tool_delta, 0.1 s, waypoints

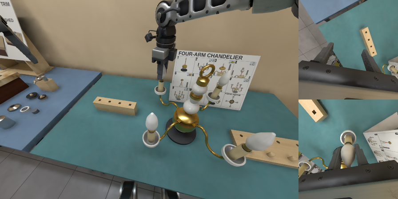R 58 246 398, 0 100 0, 52 0 85, 33. L -353 120 244, -8 98 20, 77 -7 64, 76. Base. Head 0 46. Camera 477, 0 72 70, 100 0 0

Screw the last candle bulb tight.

R500500500500499499467 L499500500500500501500 B500500500 E501499
